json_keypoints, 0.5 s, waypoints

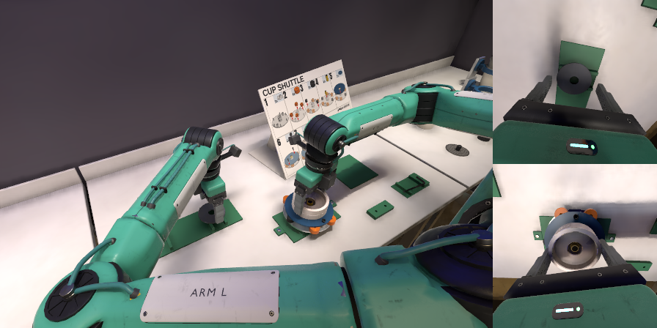R 437 98 935, 0 0 -100, 26 -97 0, 93. L 561 335 910, 0 0 -100, -100 -5 0, 90. Base. Camera 80 485 1471, 68 -36 -64, -47 -88 0
{"right": {"points": [436.3, 98.0, 1054.9, 422.1, 152.5, 934.7, 451.0, 43.2, 935.0]}, "left": {"points": [561.7, 335.5, 1030.2, 506.5, 332.5, 910.5, 615.9, 337.4, 910.0]}, "base": [0.0, 0.0, 0.000]}

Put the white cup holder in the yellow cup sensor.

{"right": {"points": [437.5, 96.9, 1044.0, 423.7, 146.9, 924.2, 450.8, 47.6, 923.9]}, "left": {"points": [562.8, 335.3, 1029.6, 507.5, 332.4, 909.9, 616.9, 337.4, 909.3]}, "base": [0.0, -0.5, 0.000]}
